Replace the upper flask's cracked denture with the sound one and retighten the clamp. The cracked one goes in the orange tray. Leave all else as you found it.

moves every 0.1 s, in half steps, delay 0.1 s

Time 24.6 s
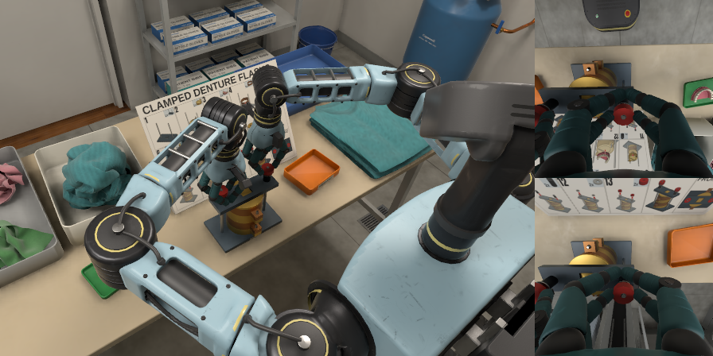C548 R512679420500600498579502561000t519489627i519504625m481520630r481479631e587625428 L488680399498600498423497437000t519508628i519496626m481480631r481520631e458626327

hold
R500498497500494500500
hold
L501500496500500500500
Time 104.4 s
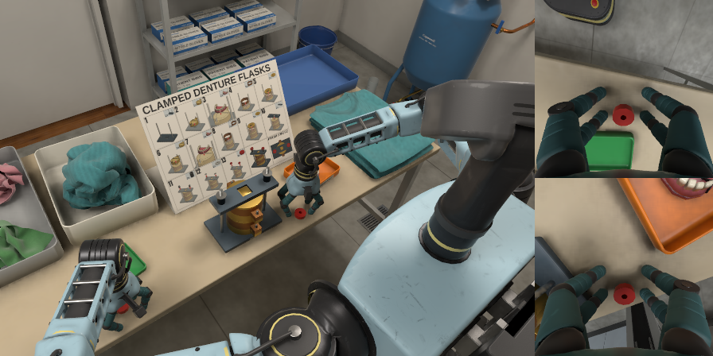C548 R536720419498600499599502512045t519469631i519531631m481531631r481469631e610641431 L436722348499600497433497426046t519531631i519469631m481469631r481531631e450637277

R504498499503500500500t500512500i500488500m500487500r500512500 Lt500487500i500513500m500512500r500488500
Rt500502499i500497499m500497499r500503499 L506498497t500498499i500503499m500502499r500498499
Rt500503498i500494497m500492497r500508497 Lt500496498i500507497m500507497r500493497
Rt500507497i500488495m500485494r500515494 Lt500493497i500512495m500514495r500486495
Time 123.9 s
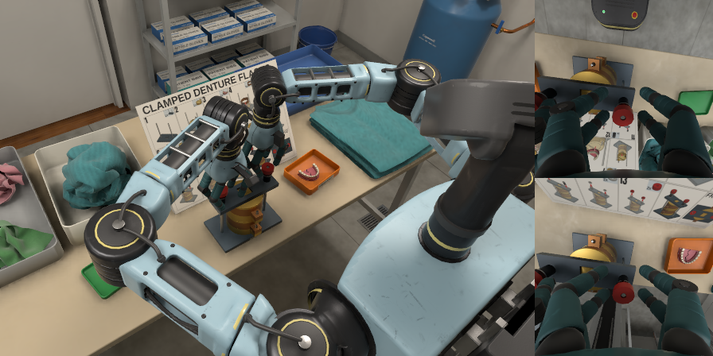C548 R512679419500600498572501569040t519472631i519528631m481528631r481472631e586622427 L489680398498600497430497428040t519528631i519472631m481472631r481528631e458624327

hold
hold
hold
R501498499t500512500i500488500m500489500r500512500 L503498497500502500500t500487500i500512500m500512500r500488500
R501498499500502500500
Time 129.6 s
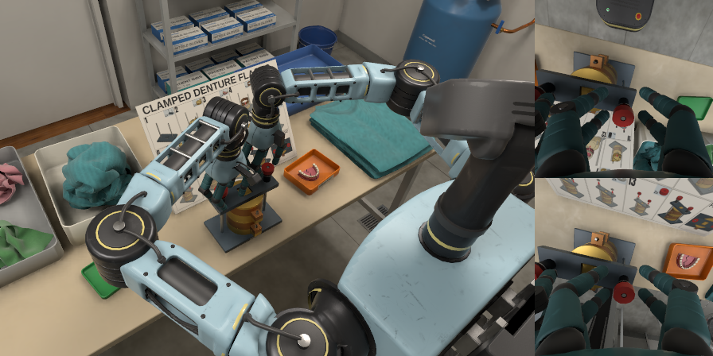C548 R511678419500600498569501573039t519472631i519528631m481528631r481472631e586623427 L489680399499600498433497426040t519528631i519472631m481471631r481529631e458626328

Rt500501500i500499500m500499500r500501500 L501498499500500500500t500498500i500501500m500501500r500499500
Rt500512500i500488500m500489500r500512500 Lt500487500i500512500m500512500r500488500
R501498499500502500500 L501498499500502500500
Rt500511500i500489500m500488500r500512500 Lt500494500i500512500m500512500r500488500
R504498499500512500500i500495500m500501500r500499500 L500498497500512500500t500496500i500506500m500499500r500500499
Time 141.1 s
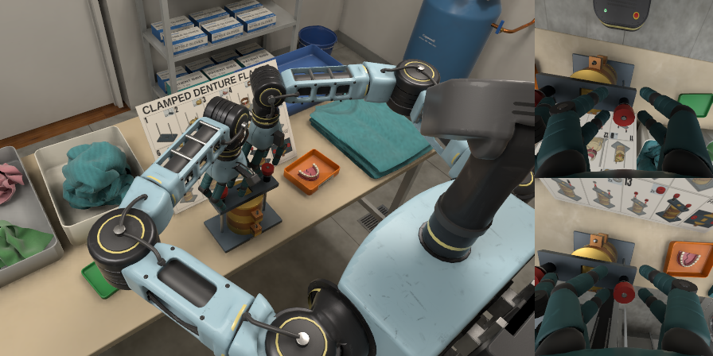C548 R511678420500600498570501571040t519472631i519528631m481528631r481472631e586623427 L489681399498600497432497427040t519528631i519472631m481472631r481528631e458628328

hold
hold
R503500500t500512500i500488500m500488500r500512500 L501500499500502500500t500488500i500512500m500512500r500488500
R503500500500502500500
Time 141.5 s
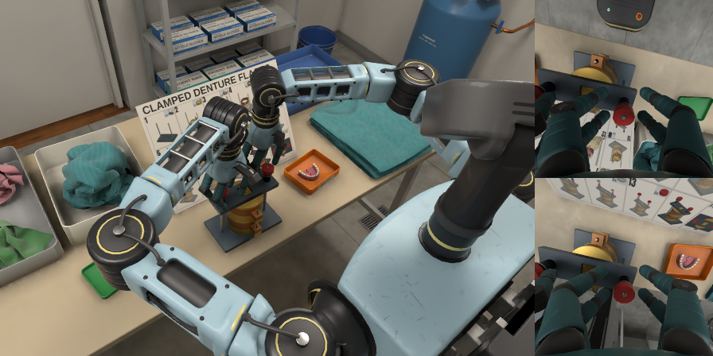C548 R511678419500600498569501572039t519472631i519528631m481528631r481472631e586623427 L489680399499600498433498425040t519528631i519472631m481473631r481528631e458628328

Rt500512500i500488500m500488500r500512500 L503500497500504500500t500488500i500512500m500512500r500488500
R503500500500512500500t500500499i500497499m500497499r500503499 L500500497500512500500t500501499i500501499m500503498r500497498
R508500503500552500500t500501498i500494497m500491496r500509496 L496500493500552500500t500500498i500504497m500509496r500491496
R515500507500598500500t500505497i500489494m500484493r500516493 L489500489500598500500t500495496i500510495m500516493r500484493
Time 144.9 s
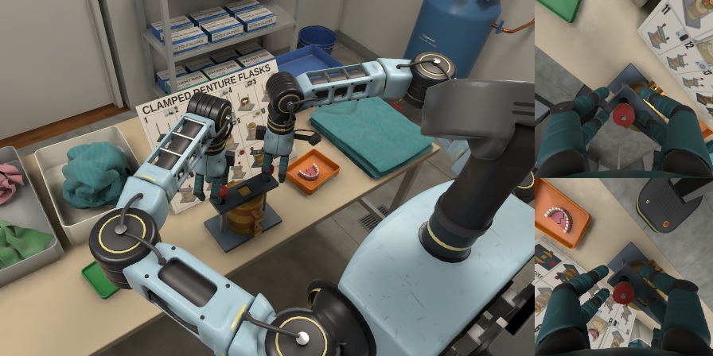C548 R514679421499600501490501400039t519473631i519528631m481529631r481471631e594619429 L482681401500600503506497600039t519528631i519473631m481471631r481529631e458629328

R493500518501346501500 L513500476499348499500
R490500515501348501500 L516500479499346499500
R486500511501348501500 L520498483499346499500
R483500508501348501500 L521498488499348499500
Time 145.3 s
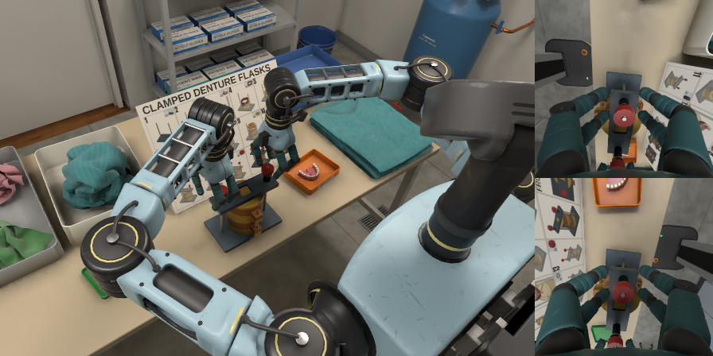C548 R512679421498600500572501431039t519473631i519528631m481528631r481472631e593621429 L483681398497600502426497567039t519528631i519472631m481472631r481529631e457629325

R479500504501348501500e487508496 L524498493499348499500e504494507
R476498498501346501500e473504493 L525498498500348500500
R476498493501346501500e472500491 L525496503500348500500
R480498488500356500500 L523498506500356500500
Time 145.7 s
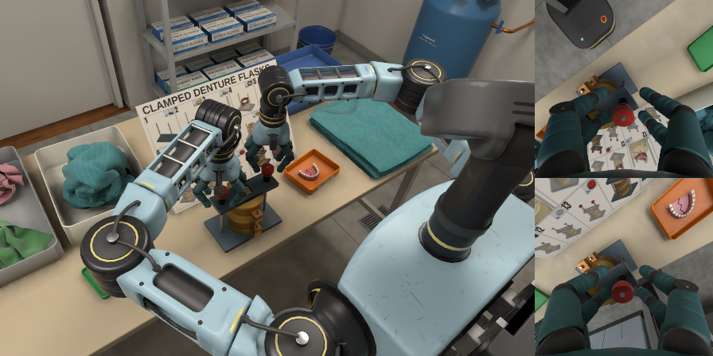C548 R512679420499600498599502513039t519473631i519528631m481528631r481472631e589623428 L486681397497600499401497484040t519528631i519472631m481472631r481529631e457628326

R487498490500398500500 L515498507500396500500
R494498494501444501500 L508498503500444500500
R500500497501480501500
hold
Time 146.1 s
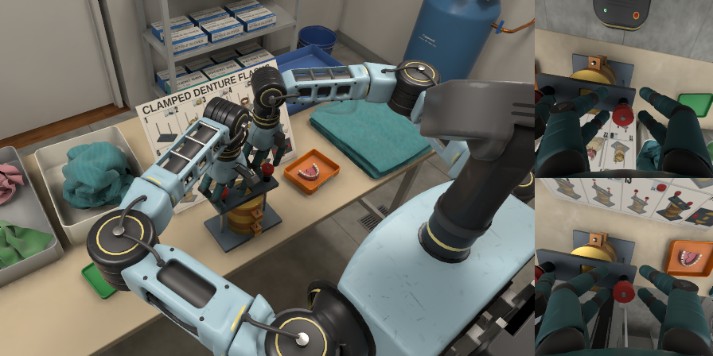C548 R512679419500600498570501571039t519473631i519528631m481528631r481472631e586623427 L489681399498600497432497427040t519528631i519472631m481472631r481529631e458628328

hold
hold
Rt500511501i500489501m500487500r500513500 Lt500489500i500511500m500512500r500488500
R500498500500502500500 L501500499500502500500
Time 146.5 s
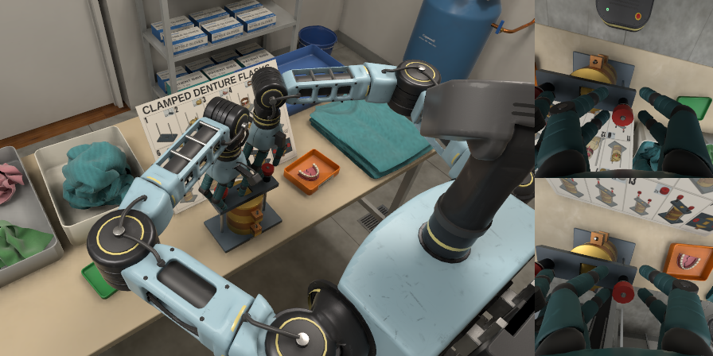C548 R512679419500600498569502573039t519473631i519528631m481528631r481472631e586623427 L489680399498600498433497426039t519527631i519472631m481472631r481528631e458628328

R499498499500504500500t500511500i500488500m500488500r500512500 L501500499500504500500t500489500i500512500m500512500r500488500
R501498499500512500500i500494499m500499499r500500499 L500500497500512500500t500501500i500500499m500503499r500499499
R507498502500552500500t500502499m500493498r500507498 L494500494500552500500t500500498i500504497m500509496r500492496
R514498506500598500500t500505498i500493497m500486495r500514495 L486500491500598500500t500496497i500510495m500516493r500485493
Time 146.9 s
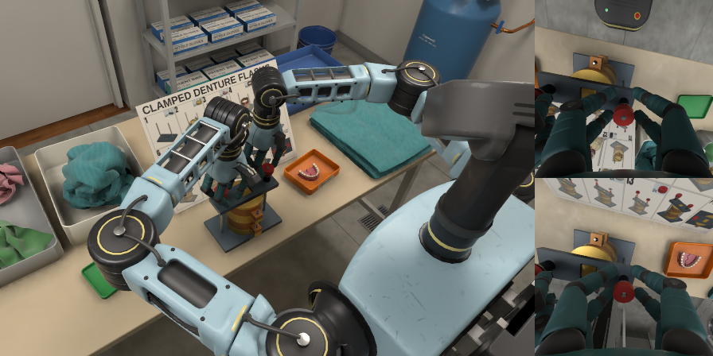C548 R512679419500600498572502569015t519485631i519516631m481522633r481477632e586623427 L489680399498600498430497429020t519518631i519482630m481477632r481522632e458628328

R518498507500632500500t500509496i500487494m500479492r500521492 L479500490500632500500t500492496i500513494m500519492r500481492
R523498506500648500500t500511495i500484492m500477490r500524490 L476500493500648500500i500510496r500482493
R524498502500652500500t500507497i500488495r500523491 L475500500500652500500t500497499i500505498
R524496496500654500500i500494497 L476500504500652500500i500501500r500483494
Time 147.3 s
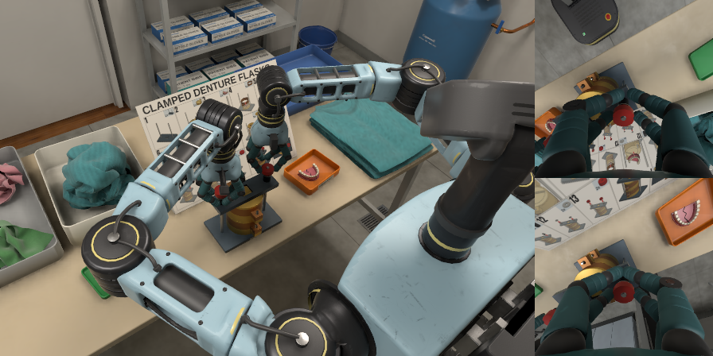C548 R511679420498600499600502501000t519493628i519505626m481520632r481479632e589623428 L486681397498600499400498496001t519511627i519494625m481478631r481520630e457629326

R521496490499654499500 L477500508500652500500
R520498486499652499500e513486502 L480498511501654501500
R517498480499652499500 L486498514501654501500
R516496479500652500500 L488498517501654501500
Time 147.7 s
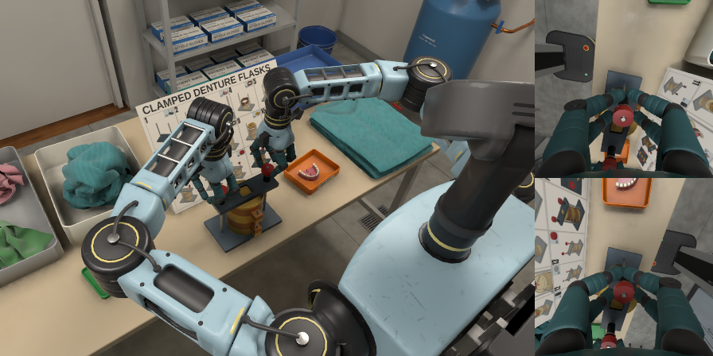C548 R512679421498600501564502423000t519493628i519505626m481520631r481480632e592622429 L483681399498600501434498576000t519511627i519494625m481478631r481520630e457629326

R510496476500654500500 L495498518501652501500
R506498475499654499500 L503498520501652501500
R500498475499654499500 L508498520501652501500
R495498474499654499500 L514498520501654501500
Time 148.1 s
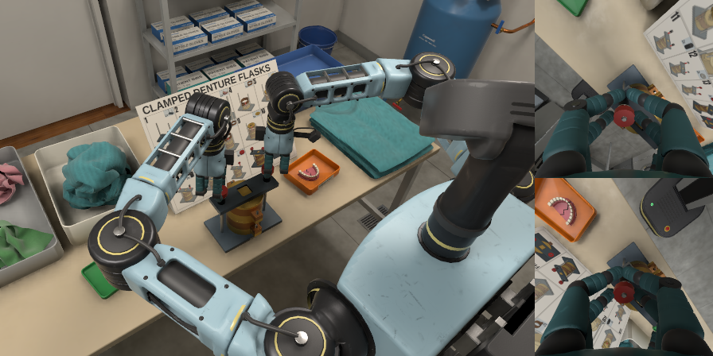C548 R513679422499600502479502402000t519493628i519505626m481520632r481480632e594619429 L481681402500600502518498598000t519511627i519494625m481479630r481521631e458629328

R490498479500652500500m500477491 L520498517501654501500m500517494
R488498481500644500500 L521498513500646500500
R492498486499604501500 L517498509500604500500
R497498491 L511498503500556500500
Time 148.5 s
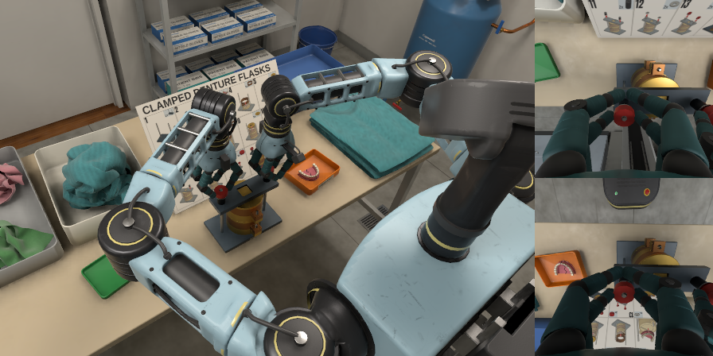C548 R514679421501600502412502452000t519493628i519505626m481520632r481480632e591618428 L483681405502600501587498550000t519511627i519494625m481480630r481521631e461629332

hold
R504498496500506500500
hold
hold
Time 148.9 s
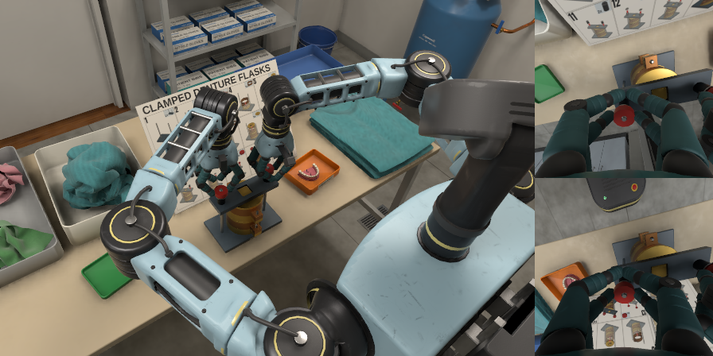C548 R514679420501600501406501467000t519493628i519505626m481520632r481480632e591618428 L484681405502600501593498536000t519511627i519494625m481479630r481521631e461629333

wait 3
L504496496
hold
R504498496
hold
hold
R503498497500500500500
hold
hold
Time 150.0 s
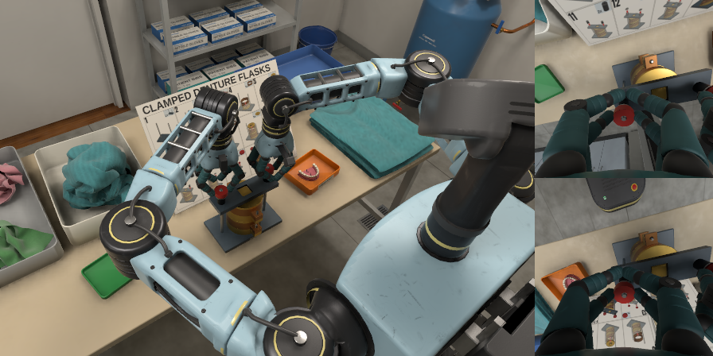C548 R514679420501600501405501467000t519493628i519505626m481520632r481480632e591618428 L484681405502600501593498536000t519511627i519494625m481479630r481521631e461629333

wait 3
R503498497
hold
hold
R503498497500498500500t500500499i500498499m500481493r500518493 Lt500503501i500497501m500514495r500486495
R504500496500494500500t500490502i500510503m500493497r500506497 L504496496500494500500t500509503i500488504m500505498r500496498
R507500499500458500500t500482503i500520504m500505499r500495499 L499496493500460500500t500515503i500480505m500495500r500505500
R514500503501412501500t500482503i500522504m500508499r500492499 L492496489500412500500t500514503i500481505m500494501r500507501
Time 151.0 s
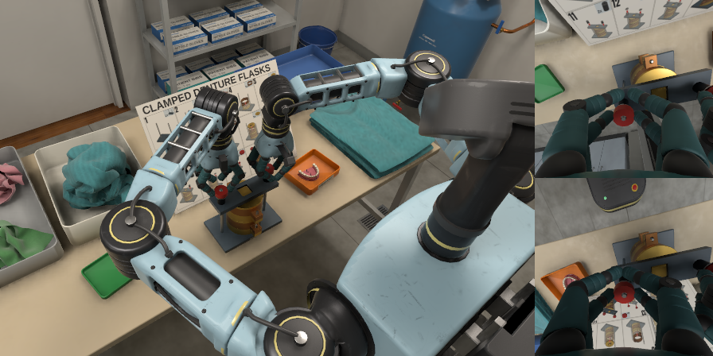C548 R514679420501600501406501466000t519490628i519506627m481521632r481480632e590618428 L484681405502600501593498537007t519514628i519491626m481478631r481521630e461629333

R517500509501374501500m500508500r500492500 L486496483500374500500m500494501r500508501
R515500513500356500500i500508501m500505500 L483498480500356500500r500505500
R510500519501350499500m500502500r500498500 L486498477500350500500m500498500r500502500
R507500521501348499500t500499500 L490500476500348500500
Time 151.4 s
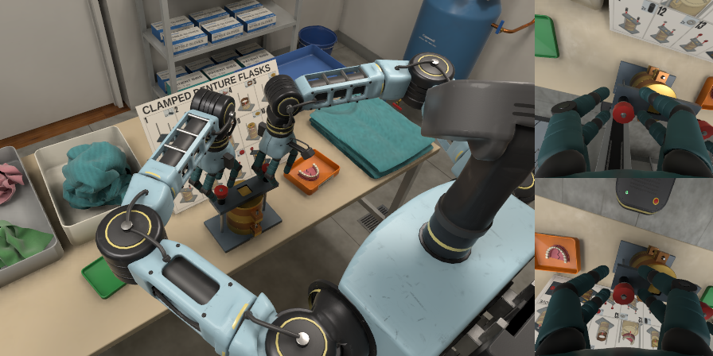C548 R514679421499600501443501418038t519473631i519527631m481528631r481472631e593620429 L483680403501600503555497584038t519527631i519473631m481472631r481528631e460629330

R504500521500346500500 L498500475500348500500
R498498521500346500500m500499500 L505500473500348500500
R493498521501348501500e490504498 L509500475500346500500
R488498517501348501500 L514500478499346499500
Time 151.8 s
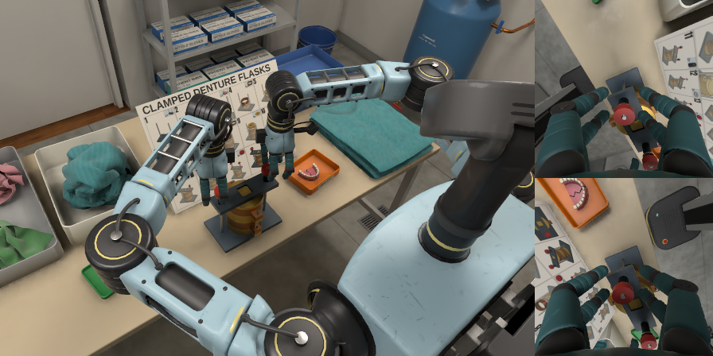C548 R513679421499600500529501404040t519472631i519528631m481529631r481472631e594622429 L482680400498600503469497595039t519528631i519472631m481472631r481528631e457630327

R483498514501348501500 L519500482499346499500
R480498508501346501500 L526500486499348499500
R479498504501346501500 L528500492499348499500
R476498498501348501500 L528500498499348499500
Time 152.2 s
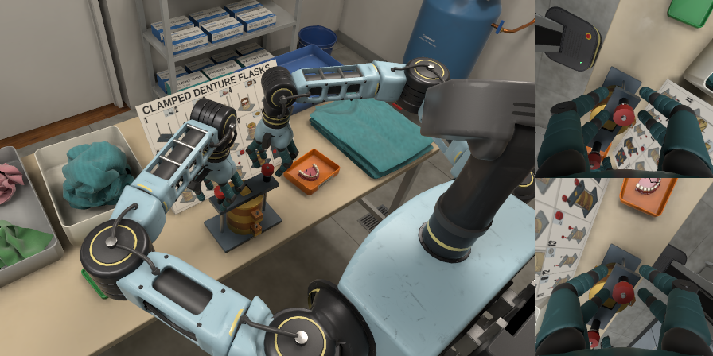C548 R512679421498600499593501462040t519472631i519528631m481528631r481472631e591623429 L485681397497600501406497535040t519528631i519472631m481472631r481528631e456630325

R476498493501348501500 L525500503500348500500
R478498488500350500500 L524500507500348500500e511494520
R485498490500382500500 L518500507500382500500
R492498491501430501500 L513498504500432500500
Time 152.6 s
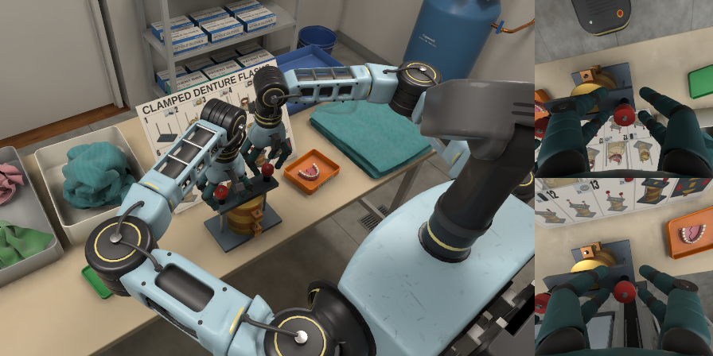C548 R511679419499600498587501549040t519472631i519528631m481528631r481472631e587624428 L488681398498600498414497449040t519528631i519472631m481472631r481528631e458631327

R499500496501472501500 L506498500500472500500
hold
hold
R501498499
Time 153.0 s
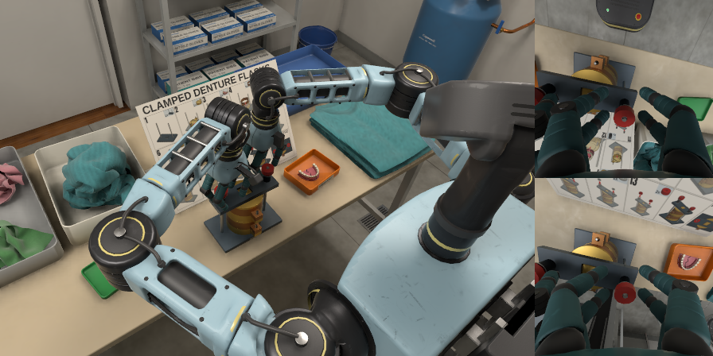C548 R511679419500600498569501573040t519472631i519528631m481528631r481472631e586624427 L489681399498600497433497425040t519528631i519472631m481472631r481528631e458630328

Rt500508500i500492500m500492500r500508500 Lt500491500i500509500m500509500r500492500
R501498499500502500500t500512500i500488500m500488500r500512500 L500498497500502500500t500488500i500512500m500512500r500488500
Rt500512500i500488500m500488500r500512500 Lt500488500i500512500m500512500r500488500
R501500499500504500500t500499500i500499500m500498500r500501500 L500498497500504500500t500494500i500506500m500506500r500499500
R503500500500518500500t500499499i500498498m500493497r500504498 L499498496500518500500t500499499i500502499m500504499r500496499
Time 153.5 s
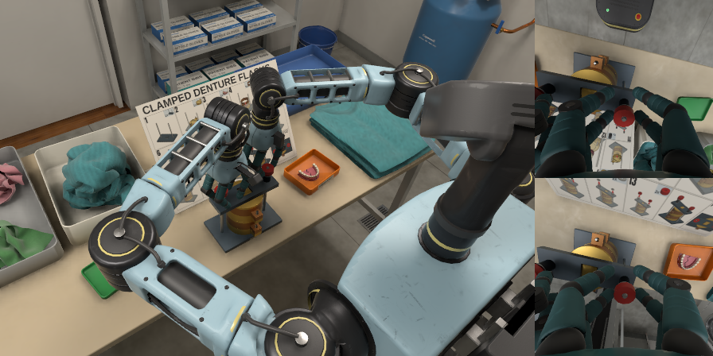C548 R511679419500600498569501572020t519482631i519518631m481522632r481479631e586624427 L489681399499600497433497426019t519517631i519482631m481479632r481522632e458630328

R510500504500562500500t500503497i500492496m500486494r500511495 L492500491500562500500t500497498i500506497m500510496r500490496
R517500506500608500500t500510496i500485494m500480492r500517493e515492504 L485500487500606500500t500493496i500513494m500517493r500483494
R523498506500638500500t500508497i500488495 L480500488500638500500t500490496i500517493m500521491r500478492
R525498500500648500500i500493497m500482493 L477500494500648500500i500512494
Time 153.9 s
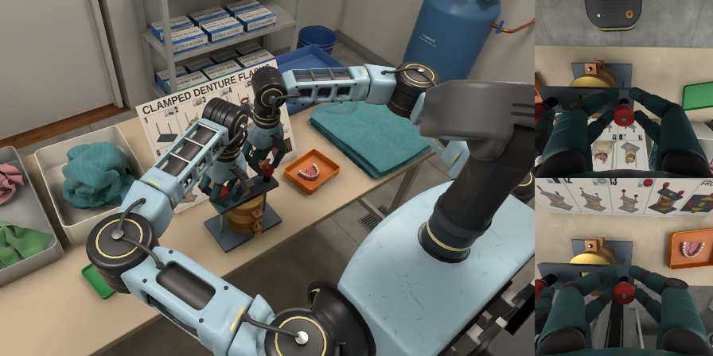C548 R511679420499600498587501549010t519485628i519511628m481521631r481479630e587624428 L488681398498600498414497449007t519512629i519489629m481480631r481521631e458630327

R525498498500652500500t500501500i500498499 L477498500500652500500i500506497
R526498492500652500500 L477498505500652500500
R523498486500652500500 L480498511500654500500
R519498482500652500500 L484498515501654501500
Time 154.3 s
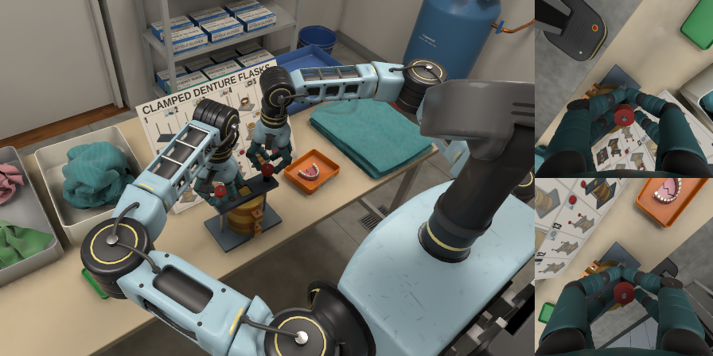C548 R512679421498600500593502464000t519489627i519505625m481521631r481479630e591623429 L485681397497600500406498533000t519508628i519496626m481481631r481521631e457630325

R516500479499652499500e506488500 L490498518501654501500
R512500475499654499500 L495498521503652500500
R506500475499654499500 L501498521500652500500
R502498473500654500500 L507498521500654500500
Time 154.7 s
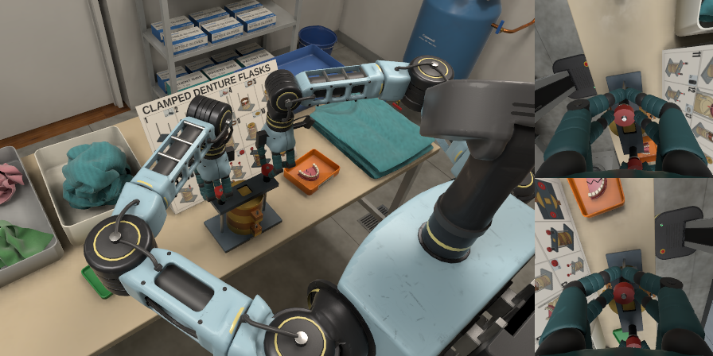C548 R513680422499600501530502405000t519489627i519505625m481520630r481479630e594621429 L482681400498600502467498594000t519508628i519496626m481481631r481521631e458630327

R496498476499652501500 L512498521500654500500
R492498477499652501500 L518500519501654499500
R488498479499652501500 L522498514501654499500
R486498483500638500500e478486491 L524498510501638499500
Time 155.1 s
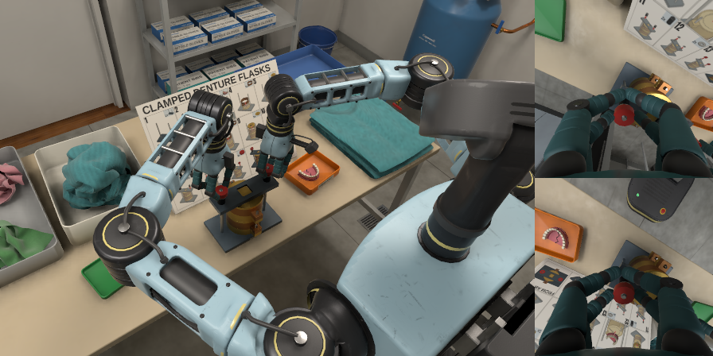C548 R514680421500600502444502417000t519489627i519505625m481520630r481479630e593620429 L482681403501600502553498585000t519508628i519496626m481481631r481521631e460630331

R492498489500594500500e485484493 L518498505501594501500
Re490492496 L513498499500548500500
hold
hold
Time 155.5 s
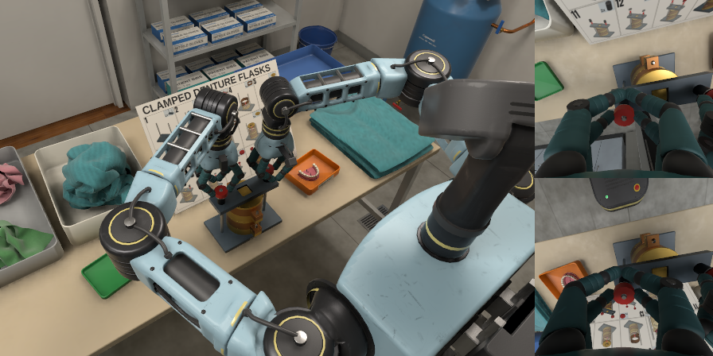C548 R514680420501600502406502465000t519489627i519505625m481521630r481479630e590617428 L484681405502600502593498538000t519508628i519496626m481480631r481521631e461630333

R503498497
hold
L503498497
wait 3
L503498497500500500500
hold
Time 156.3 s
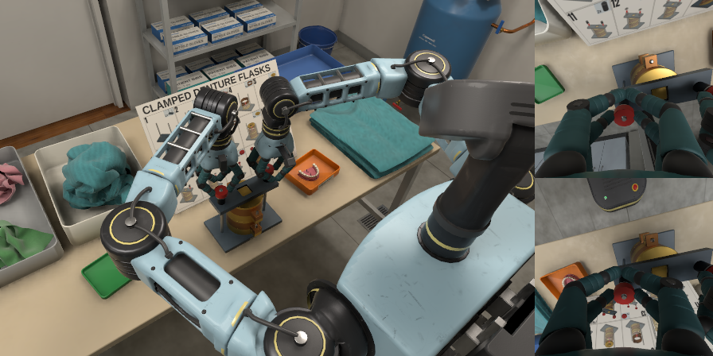C548 R514680420501600501406501466000t519489627i519505625m481521630r481479630e590618428 L484681405502600501593497536000t519508628i519496626m481480631r481521631e461630333

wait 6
Ri500501500 L503498497500498500500r500480492
R506496497500488500500t500497501i500504502m500487496r500512496 L501498496500486500500t500501500i500500499m500516494r500484494
R510496502500446500500t500490503i500513505m500497499r500503499 L497498491501446501500t500510502i500488503m500504498r500496498
R515496507500400500500t500484503i500520505m500506500r500494500 L492498486501400501500t500518504i500479505m500494500r500505500
R518498513500368500500t500486502i500519504m500507500r500493501 L488498481500366500500t500517503i500479505m500492500r500508500
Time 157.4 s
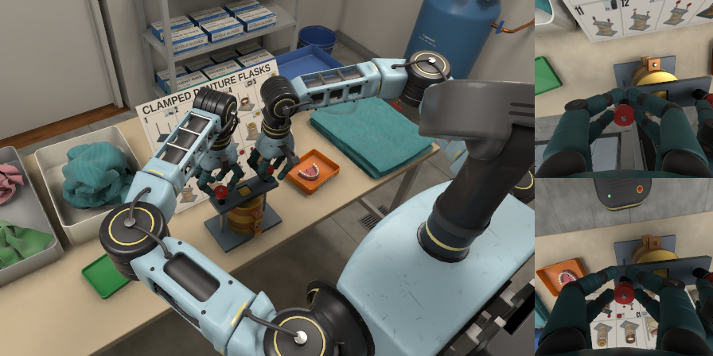C548 R514679420501600501413501451012t519483629i519512628m481521631r481479630e591618428 L483681405502600502586498551007t519513629i519490627m481479631r481521631e461630332

R515500516500354500500m500507501r500492501 L486498477500352500500m500492499r500508500
R511502520500350500500r500496501 L489500477500348500500m500495500r500505500
R504502524500348500500m500502500 L493500476500348500500m500499500r500502500
R501500524501346501500 L500500475500348500500i500498500
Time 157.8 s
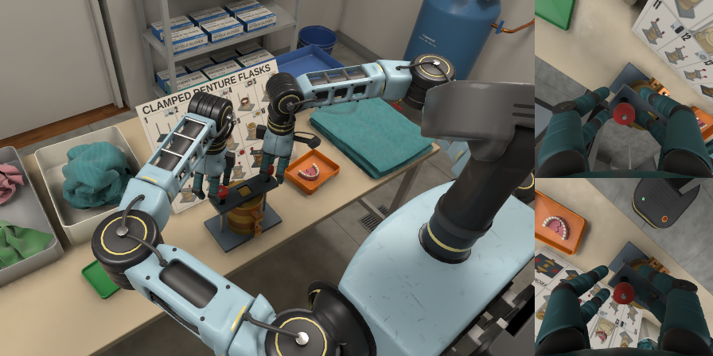C548 R514679422499600501479501402039t519472631i519527631m481528631r481472631e593620429 L482681402500600503518497598038t519527631i519473631m481471631r481529631e459630329

R498500521501346501500 L506498475500348500500r500499500
R493498518501346501500e490504498 L512500475499346499500
R487498515501348501500 L516500479499346499500
R483498511501348501500 L520500483499346499500
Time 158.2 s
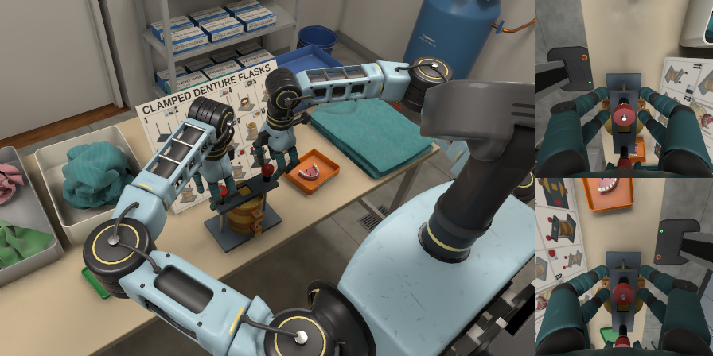C548 R513679422498600500564501423039t519472631i519528631m481529631r481472631e594622429 L483681398498600502434497575040t519527631i519472631m481472631r481528631e457631326

R479498507501348501500 L523498489500348500500
R477498502501348501500 L526498495500348500500
R477496497501346501500 L528498498500348500500
R478498491501346501500 L527498502500348500500
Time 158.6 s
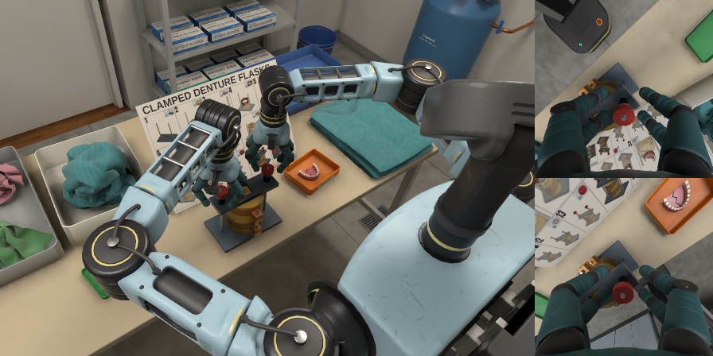C548 R512679421498600498600502502039t519472631i519528631m481529631r481472631e590623429 L486681398497600499400497495040t519527631i519472631m481472631r481528631e457631326

R480498488501356501500 L524498507500356500500e510494516
R487498490501398501500 L515498507501396499500e508494514
R494498494500444500500
hold
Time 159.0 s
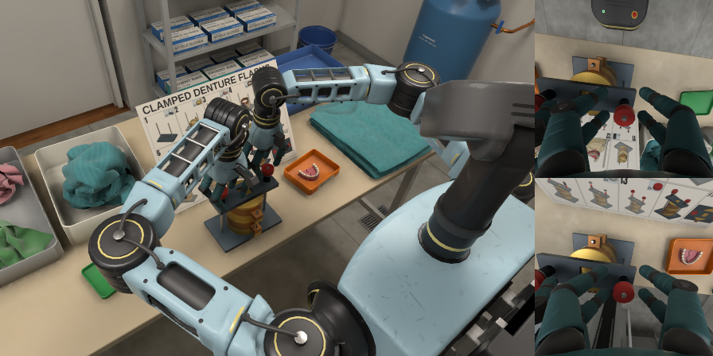C548 R512679419500600498572502569039t519472631i519528631m481529631r481472631e587624427 L489681399498600498430497429040t519527631i519472631m481472631r481528631e458631328

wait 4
L501500499
hold
L500500497
L500500497
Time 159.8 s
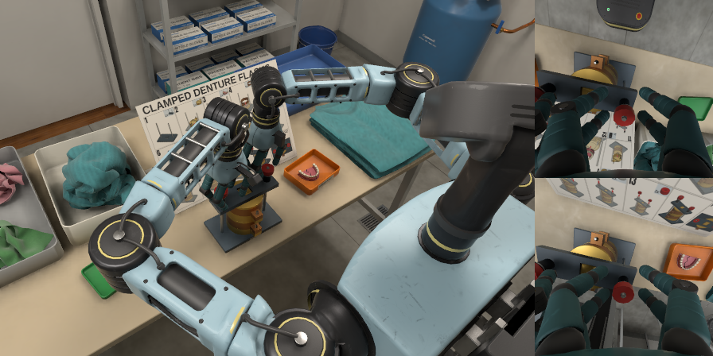C548 R512679420500600498569502573039t519472631i519528631m481529631r481472631e586624427 L489681399499600498433498426040t519527631i519472631m481472631r481528631e458631328

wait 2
R503500497501502501500t500505500i500494500m500495500r500507499 Lt500494500i500507500m500506500r500494500
Rt500511500i500488500m500489500r500513499 Lt500488500i500513500m500512500r500488500
R503500497500504500500t500511500m500489500r500512500 L501500499500502500500t500488500i500513500m500512500r500488500
R501500499500512500500i500496500r500507500 L497500497500512500500t500499499i500503499m500503499r500498499
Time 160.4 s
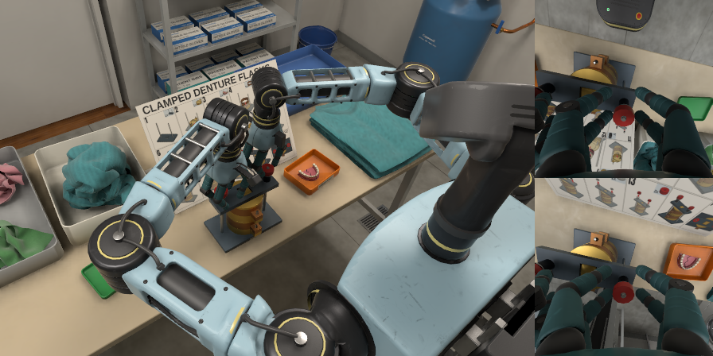C548 R512679419499600498569502572025t519479631i519521631m481522631r481478631e586624427 L489681399499600498433498426024t519520631i519479632m481478631r481522631e458631328

R508500503500552500500t500499500i500498499m500498499r500504499e504494501 L492500494500552500500t500499498i500505497m500508497r500492497
R517502506500598500500t500501498i500493496m500491496r500511495e511488503 L485500490499598501500t500495497i500510495m500515494r500485494
R521502505500632500500t500506496i500486493m500483493r500518492e515488504 L482498490499632501500t500491496i500515493m500519492r500482493
R524500502500648500500i500487494e520496506 L479498490500648500500i500511495m500519493
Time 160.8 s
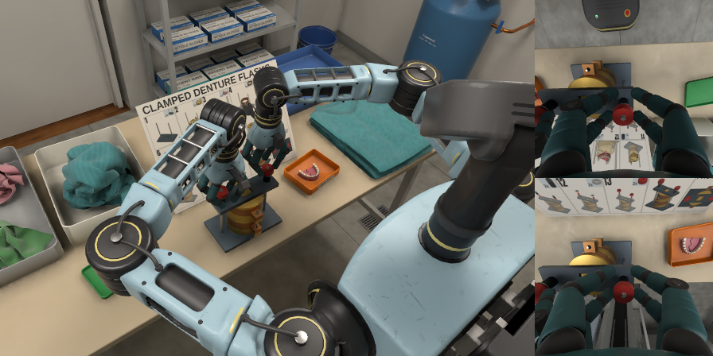C548 R512679420499600498590502544015t519483630i519514629m481520630r481479631e587623428 L487681398498600498411497454010t519515629i519488628m481478631r481520630e458631327

R525498498500652500500i500492497r500518493e520496506 L476496495500652500500t500497499
R526498495500652500500 L476496501500652500500i500501500
R524498488499652499500 L479496507501652501500
R523498483499652499500i500500501 L483498511501654501500
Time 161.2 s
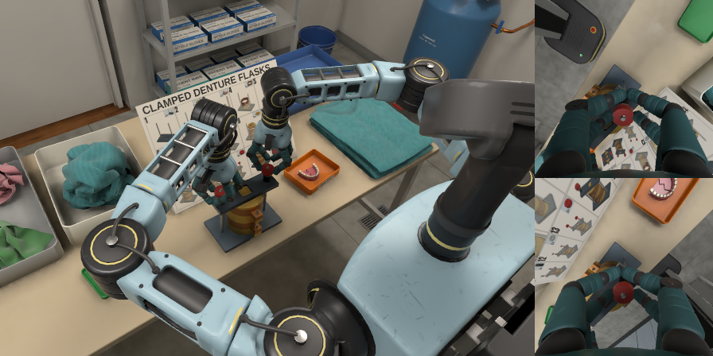C548 R512680421497600500591502458000t519489627i519504625m481520630r481479631e591622429 L484681398498600500408498539000t519510627i519495625m481479631r481520630e457631325

R519498479499654499500 L487498515501654501500
R516498476499654499500 L490498518501654501500
R512498475499654499500 L494498520501652501500
R506498472499652499500e497486497 L500498520501652501500
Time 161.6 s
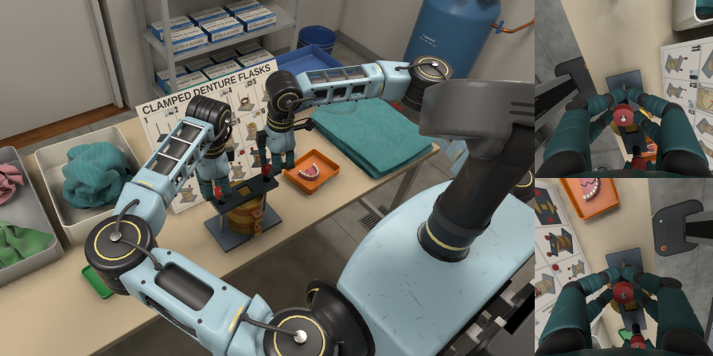C548 R513680421498600501523502403000t519489627i519505626m481519630r481479631e594621429 L482681400499600502474498596000t519510627i519495625m481479631r481520630e458630327

R500498472499652499500i500500499 L505498520501652501500
R496498473499652499500 L511498520501654501500
R492498477500654500500 L517498517501654501500
R488496481500646500500e479478490 L518498513501646499500
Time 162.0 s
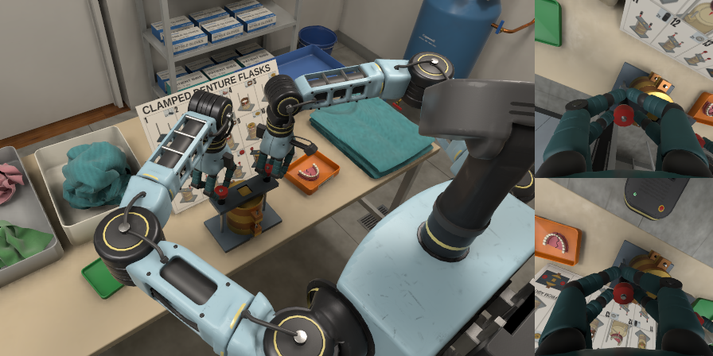C548 R514680421500600502439502421000t519489627i519505625m481520630r481479631e593619429 L482681403501600502559498581000t519510627i519495625m481480630r481520630e460630330

R490496487500604500500e483480491 L515498507501604499500
R496496493499556501500e492484494 L510498502501556499500
Re496496499 L504498499501522501500
hold
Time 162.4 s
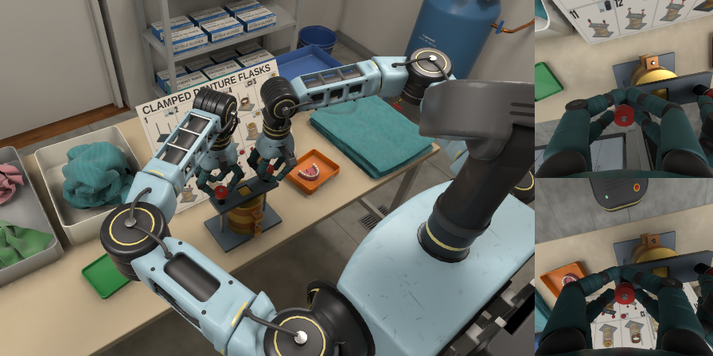C548 R515680420501600502406502465000t519489627i519505625m481521630r481480630e590616428 L484681405503600502593497538000t519510627i519495625m481480630r481521630e461630333

R503498497500502500500
hold
hold
hold
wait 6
